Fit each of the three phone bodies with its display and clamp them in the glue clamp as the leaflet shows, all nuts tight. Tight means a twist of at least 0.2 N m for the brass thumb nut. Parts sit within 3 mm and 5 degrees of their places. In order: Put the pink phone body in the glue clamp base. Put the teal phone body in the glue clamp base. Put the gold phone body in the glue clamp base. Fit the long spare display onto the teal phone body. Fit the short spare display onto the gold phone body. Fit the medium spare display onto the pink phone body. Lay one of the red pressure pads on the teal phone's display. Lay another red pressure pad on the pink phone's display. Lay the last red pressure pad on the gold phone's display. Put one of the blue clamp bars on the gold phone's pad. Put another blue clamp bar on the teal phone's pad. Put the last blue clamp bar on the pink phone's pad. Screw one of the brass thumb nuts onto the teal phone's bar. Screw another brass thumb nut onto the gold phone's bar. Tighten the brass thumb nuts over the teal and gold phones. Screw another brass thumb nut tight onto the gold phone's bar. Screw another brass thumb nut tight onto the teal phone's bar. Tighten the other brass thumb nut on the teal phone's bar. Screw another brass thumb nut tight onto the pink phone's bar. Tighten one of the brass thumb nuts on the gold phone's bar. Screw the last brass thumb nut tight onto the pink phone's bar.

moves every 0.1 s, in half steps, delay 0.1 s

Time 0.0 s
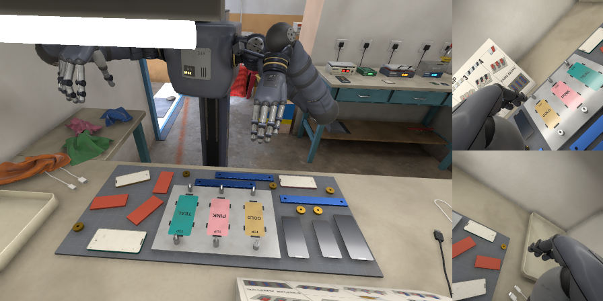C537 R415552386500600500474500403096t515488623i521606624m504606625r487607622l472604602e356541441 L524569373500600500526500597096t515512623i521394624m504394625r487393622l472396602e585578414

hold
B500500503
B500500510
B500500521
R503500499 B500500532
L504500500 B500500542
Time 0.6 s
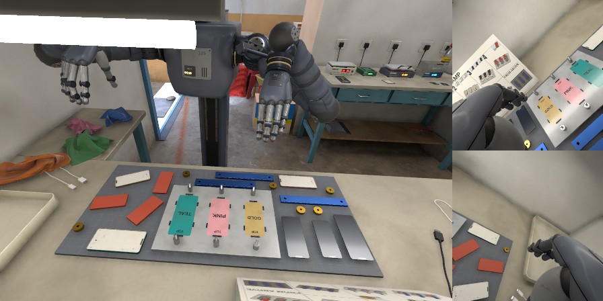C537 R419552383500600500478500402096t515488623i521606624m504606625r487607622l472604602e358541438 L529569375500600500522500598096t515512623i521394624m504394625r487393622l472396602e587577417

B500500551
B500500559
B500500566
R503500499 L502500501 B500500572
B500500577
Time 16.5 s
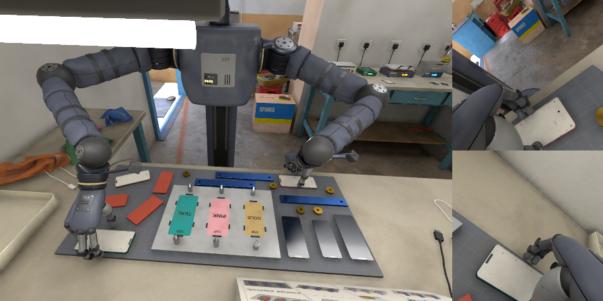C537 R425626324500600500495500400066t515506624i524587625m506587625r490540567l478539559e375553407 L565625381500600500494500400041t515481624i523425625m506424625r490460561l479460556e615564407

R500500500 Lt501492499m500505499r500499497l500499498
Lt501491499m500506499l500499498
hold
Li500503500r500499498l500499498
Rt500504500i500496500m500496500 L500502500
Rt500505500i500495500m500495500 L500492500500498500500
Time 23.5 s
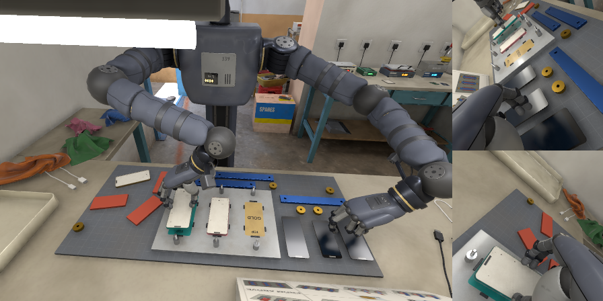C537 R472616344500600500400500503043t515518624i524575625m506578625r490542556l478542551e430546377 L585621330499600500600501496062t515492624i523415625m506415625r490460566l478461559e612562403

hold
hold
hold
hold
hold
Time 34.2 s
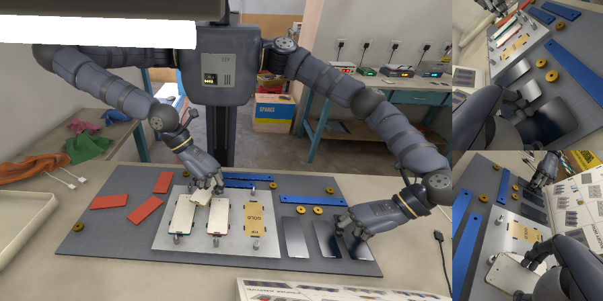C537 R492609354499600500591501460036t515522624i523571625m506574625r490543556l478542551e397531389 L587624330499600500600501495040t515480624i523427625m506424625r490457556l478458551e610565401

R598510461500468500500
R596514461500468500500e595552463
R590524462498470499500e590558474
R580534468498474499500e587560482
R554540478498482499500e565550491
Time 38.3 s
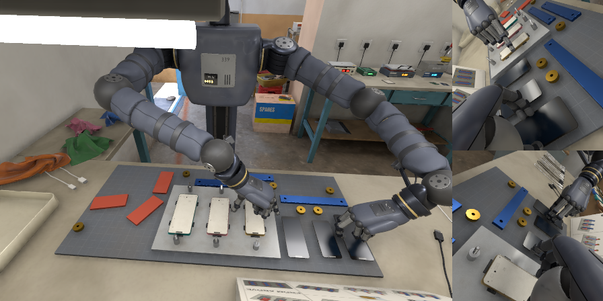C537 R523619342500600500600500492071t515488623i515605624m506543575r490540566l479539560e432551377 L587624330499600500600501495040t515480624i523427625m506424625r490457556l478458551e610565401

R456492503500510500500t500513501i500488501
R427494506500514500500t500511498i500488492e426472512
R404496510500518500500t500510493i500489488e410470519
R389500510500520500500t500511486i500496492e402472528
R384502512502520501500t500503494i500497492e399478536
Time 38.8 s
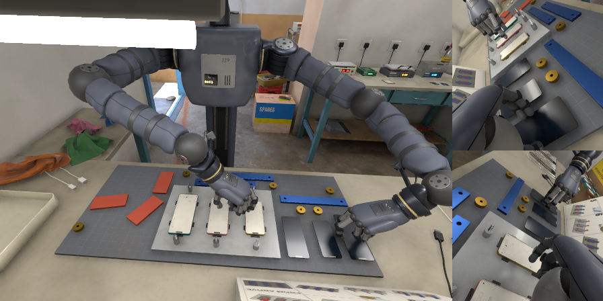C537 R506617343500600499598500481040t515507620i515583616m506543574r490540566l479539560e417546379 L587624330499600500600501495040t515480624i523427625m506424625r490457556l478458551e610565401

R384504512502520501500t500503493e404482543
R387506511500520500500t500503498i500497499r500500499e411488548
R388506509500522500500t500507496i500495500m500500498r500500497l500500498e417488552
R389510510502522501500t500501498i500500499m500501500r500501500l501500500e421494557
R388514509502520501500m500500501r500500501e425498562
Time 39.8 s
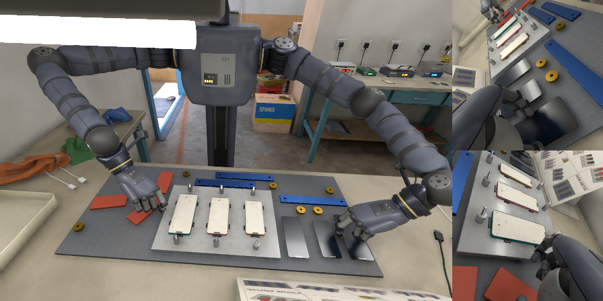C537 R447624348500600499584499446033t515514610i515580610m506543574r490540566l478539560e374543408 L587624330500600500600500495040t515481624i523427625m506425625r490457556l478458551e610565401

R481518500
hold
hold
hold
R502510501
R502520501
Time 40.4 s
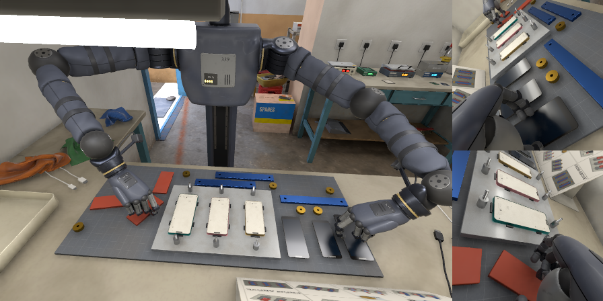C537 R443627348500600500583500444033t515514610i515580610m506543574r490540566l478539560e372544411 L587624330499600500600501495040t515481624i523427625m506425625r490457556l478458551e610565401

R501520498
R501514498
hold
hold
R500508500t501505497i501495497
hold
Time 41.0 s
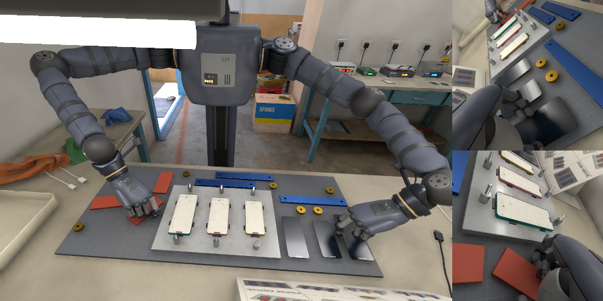C537 R443630348500600500583500444033t515513609i515580610m506543574r490540566l478539560e372546410 L587624330499600500600501495040t515481624i523427625m506425625r490457556l478458551e610565401

Rt501505498
Rt501506499i500499500
Rt500503500i500497500m500500499
Rt500506499i501494499m500500497r500500497l501500497
Rt500508498i501491498
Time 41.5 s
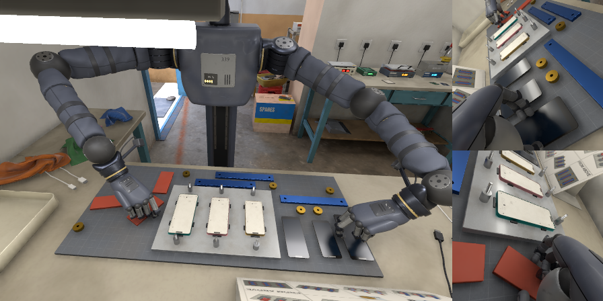C537 R443631348500600500583500444026t516519607i516576607m506543574r490540566l478539559e372546410 L587624330499600500600501495040t515481624i523427625m506425625r490457556l478458551e610565401

Rm500500497r500500497
Rt501508498i502491497m500500497r500500497l501500497
Rm500500497
Ri501491498m500500497r500500497
R500494500t500507498m501500497r500501497l500500498 L500498500
R499486502i500492498m501500497l500500498 L499488502
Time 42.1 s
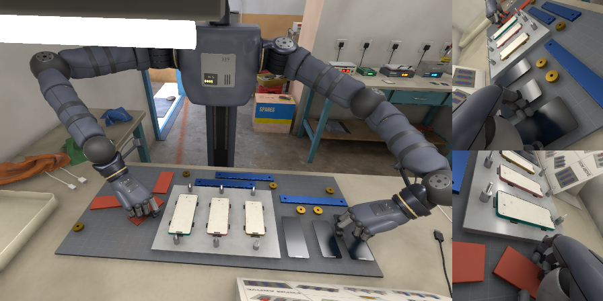C537 R443631348500600500583500444025t516519606i517575607m506543568r490540560l479539555e372546410 L587624330499600500600501495040t515481624i523427625m506425625r490457556l478458551e610565401

R493472503i501493498m500500497r500501498l500501498 L485472502
R484460506m500500497r500501498 L462460504
R475452510t500506499m500501498l500501499 L435458509
R471448512r500501499l500501499e477478535 L412462513e507488504
R468446513m500501499e478478538 L396470515e501490498
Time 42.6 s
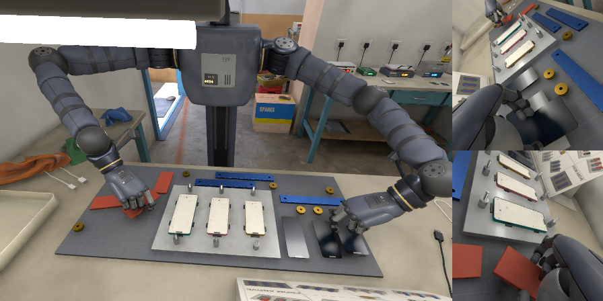C537 R440623350500600500583500444025t516519606i516575607m507544563r490541557l479540552e369543414 L580618330500600500600500495040t515480624i523427625m506425625r490457556l478458551e612563402

R465446514e479482541 L390478516e492498490
R465448514r499501499l500501499 L388484516e485504486
R469454511 L388488516e480504480
R476468508 L386490515e474502474
R482482505 L390494513
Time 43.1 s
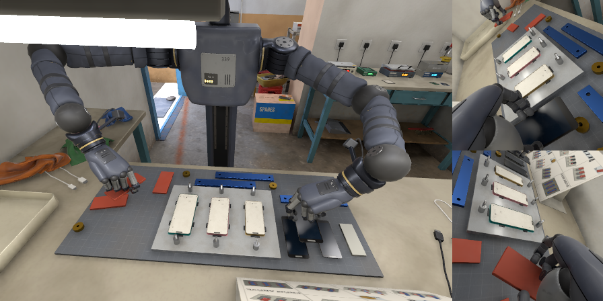C537 R431610353500600500583500444026t516519607i516575607m507545563r490542556l478542551e363539425 L551612334500600500600500495040t515480624i523427625m506425625r490457556l478458551e609562399

R489490502 L391496511
R494496501 L392498514
L390498516
L389498517e449504465
L387500518e444500465
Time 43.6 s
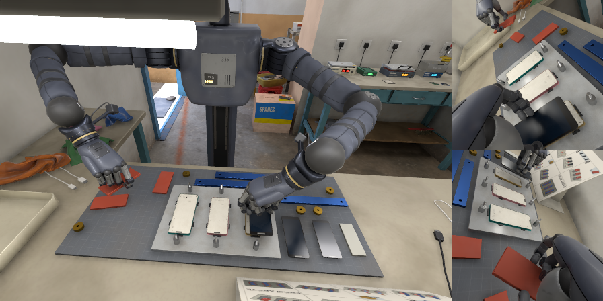C537 R429607354500600500583500444026t516519607i516575607m507545563r490543556l478542551e362539427 L521611337500600501600500495040t515480624i523427625m506425625r490457556l478458551e599564390

L388502516
L389504515
L387506514
L390514516
L399522517e426508479
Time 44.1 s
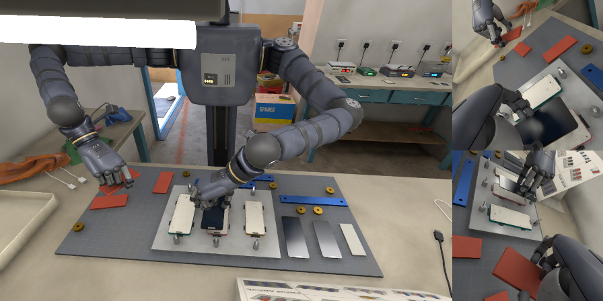C537 R429607354500600500583500444026t516519607i516575607m507545563r490543556l478542551e362539427 L491612341500600501600500495040t515480624i523427625m506425625r490457556l478458551e580565381

L422528515e440508486
L447530509
L472526506
L492514502
L500502500
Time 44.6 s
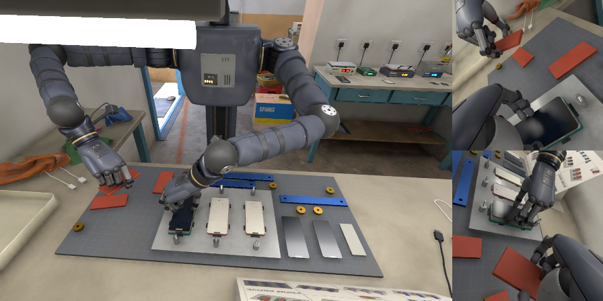C537 R429607354500600500583500444026t516519607i516575607m507545563r490543556l478542551e362539427 L473619344500600501600500495040t515480624i523427625m506425626r490457556l478458551e566568377

hold
hold
hold
L499502502498498499500
L498504503499496497500
L499504502
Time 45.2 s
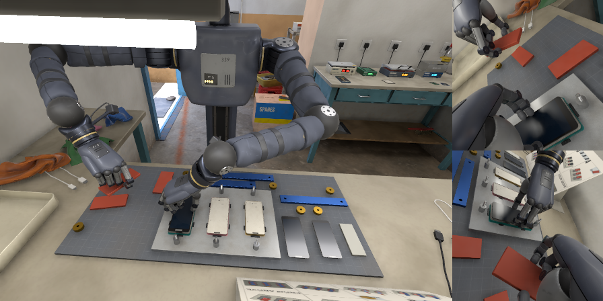C537 R429607354500600500583500444026t516519607i516575607m507545563r490543556l478542551e362539427 L472619344501600500600499496040t515480624i523427625m506425626r490457556l478458551e566569377

L500502500501500498500
L500504500
L500504500
L498502499
L497500498
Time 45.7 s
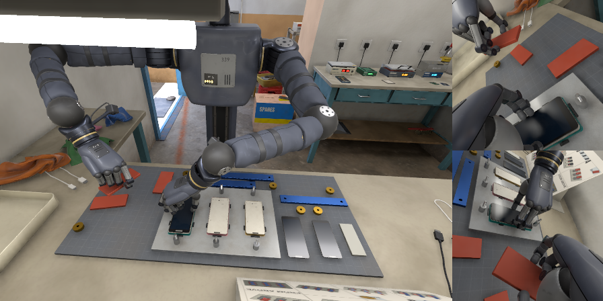C537 R429607354500600500583500444026t516519607i516575607m507545563r490543556l478542551e362539427 L472620344502600501600498496040t515480624i523427625m506425625r490457556l478458551e565569377

L498500496
L498500496499500502500
hold
L497500498498500503500
hold
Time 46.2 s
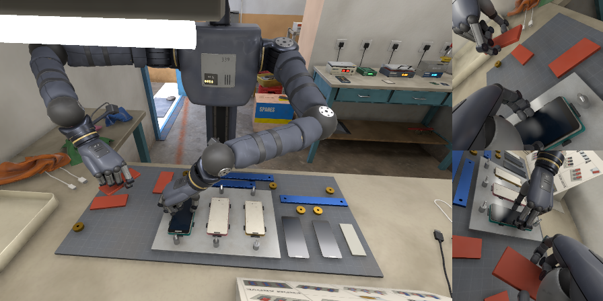C537 R429607354500600500583500444026t516519607i516575607m507545563r490543556l478542551e362539427 L472620344501600500600499496040t516481624i523428625m507425625r490457556l478458551e565569377

Lt499490499
hold
R497500501
hold
R500500500 L500502500
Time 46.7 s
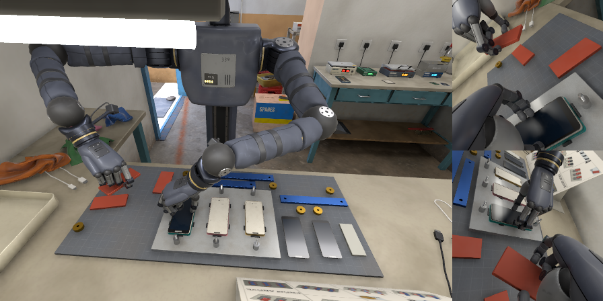C537 R428607354500600500583500444026t516519607i516575607m507545563r490543556l478542551e362539427 L472620344500600500600500496040t517482624i523428625m507426625r490457556l478458551e565569377

L502502501
L501504503
L501504503
L502504504
L502506504
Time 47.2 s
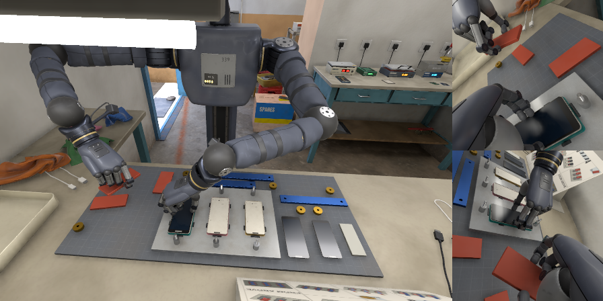C537 R429607354500600500583500444026t516519607i516575607m507545563r490543556l478542551e362539427 L472621344500600499600500497040t516481624i523428625m506426625r490457556l478458551e565569377

L502504504
L504504505
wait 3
L500504500t500492499i500501500m500504499l500501501
L500502500t500500499i501495501m500498500r500501502l501502502
L500498500t500509500i501489501m500492500r500502507l500501504
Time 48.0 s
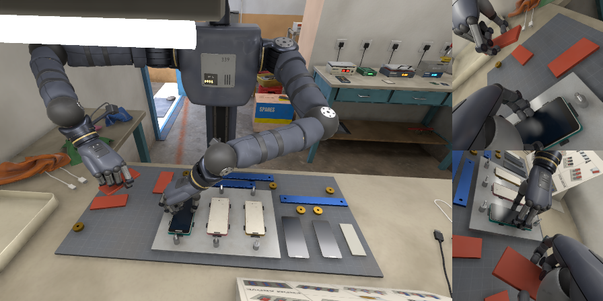C537 R429607354500600500583500444026t516519607i516575607m507545563r490543556l478542551e362539427 L472621344500600499600500497040t515481624i523428625m506425625r490457556l478458551e566570378

L497492501t500512500i501488500m500490500r500502505l501501505
L497482501i500492500m500492500
Rt501506498i500494499 L497478501r500500502l500500502
L500484500r500500502l500500502
Lr500500502
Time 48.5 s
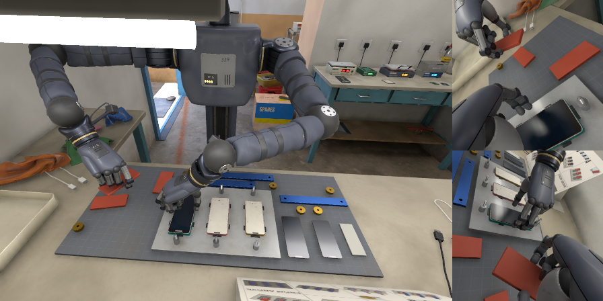C537 R429607354500600500583500444026t516519607i516575607m507545563r490543556l478542551e362539427 L472618344500600500600500496062t515492624i524415626m506415625r490460562l478460557e566568377

Lr500500502
Lr500500502l500500501
L503498499t500495500i500503500m500504500l501501502
L518492497i500504500m500505500
L542488494i500504500
L571488488t500495500i500502500l500500499e553492510
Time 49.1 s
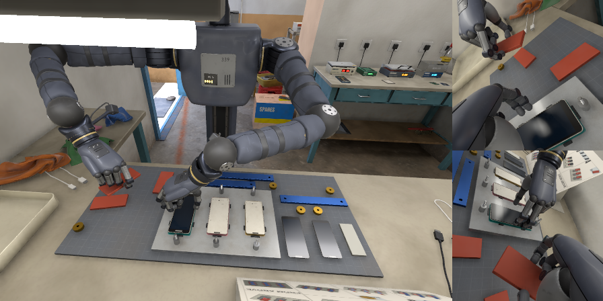C537 R428607354500600500583500444026t517519606i516576608m507545563r490543556l478542551e362539427 L473617344500600500600500496057t515489624i524417626m506418625r490460566l479461560e567568377

L591492487t500499500i500501500l500500499e569492518
L602494484e573492523
L604500485e571494526
L605500484
L606500482l500500501
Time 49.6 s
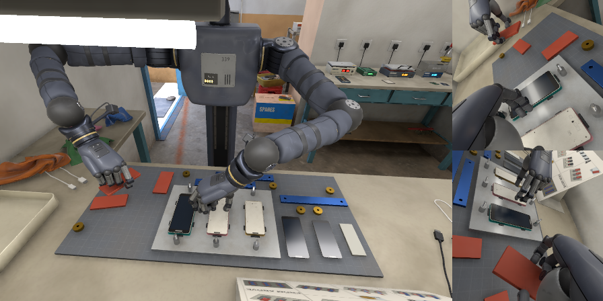C537 R429607354500600500583500444026t517519606i516576608m507545563r490543556l478542551e362539427 L497615341500600499600500496053t515487624i524419626m506419625r490460566l479461559e585566383

L607502480503502499500
L606504479
L606504479
L606504479e541490528
L604508481e536490525
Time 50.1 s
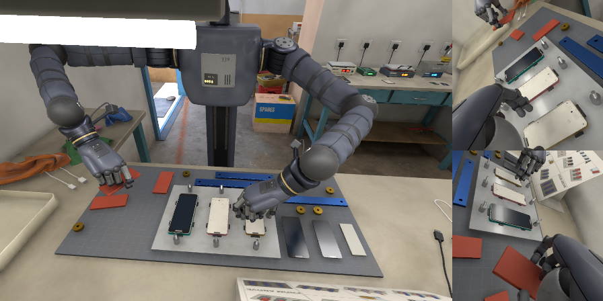C537 R429607354500600500583500444026t517519606i516576608m507545563r490543556l478542551e362539427 L525615336499600500600501495053t515487624i524419626m506419625r490460566l479461560e599566392

L603510480e530494524
L604514481e527496524
L609514481500502500500
L604514481
L592514482
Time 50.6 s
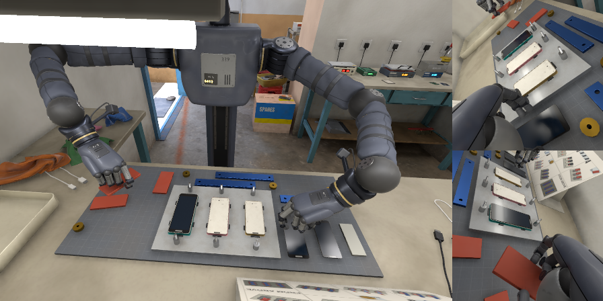C537 R429607354500600500583500444026t517519606i516576608m507545563r490543556l478542551e362539427 L553618331499600500600501495053t515487624i524419626m506419625r490460566l479461560e607564398

L568516486
Rt499505499i501493498 L544516490
L520510494
hold
L500500500
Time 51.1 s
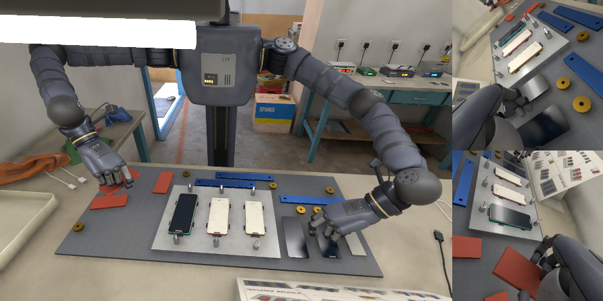C537 R429607354500600500583500444026t516519607i516575607m507545563r490543556l478542551e362539427 L570622328499600500600501495053t515487624i524419626m506419625r490460566l479461560e608565399

hold
L500500500
L500506500
L499514497
L499516497
L498512499
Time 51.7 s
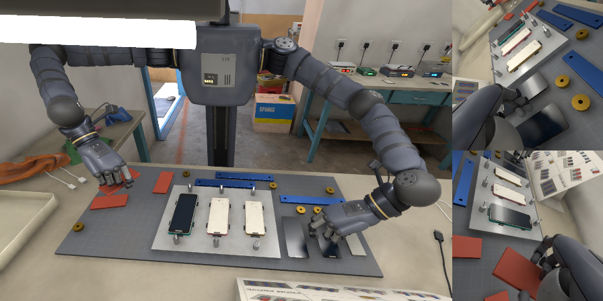C537 R429607354500600500583500444026t516519607i516575607m507545563r490543556l478542551e362539427 L570623328499600500600501495053t515487624i524419626m506419625r490460566l479461560e607566398

L499506502
hold
hold
hold
Lt500495500i500505500m500505500
hold
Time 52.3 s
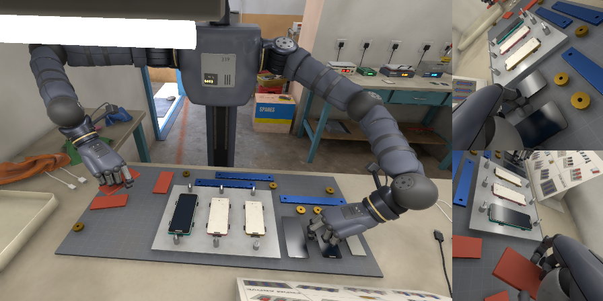C537 R429607354500600500583500444026t516519607i516575607m507545563r490543556l478542551e362539427 L569625328499600500600501495053t515487624i524419626m506419625r490460566l479461560e607566398

Li500505500m500505500
Lt500496500i500506500m500505500
Li500506500m500505500
Lt500499500i500501500m500501500
Lt500495499i500502499m500501499r500500499l500500499
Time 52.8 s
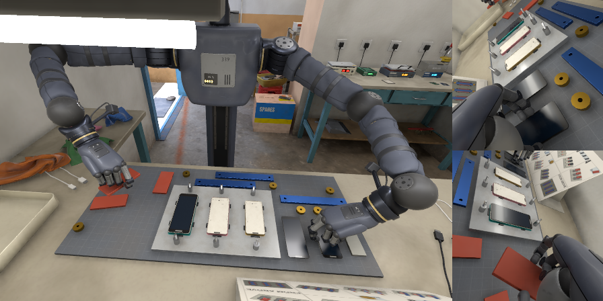C537 R429607354500600500583500444026t516519607i516575607m507545563r490543556l478542551e362539427 L569625328499600500600501495041t515482624i524426626m506426626r490460566l479461560e607566398

Lt500493499m500502499r500500497l500500497
Lt500492499i500504499m500504499
Lr500500497l501500497
Li500504500m500504500r500500497
Lt500495499i499504500m500504499l501499498
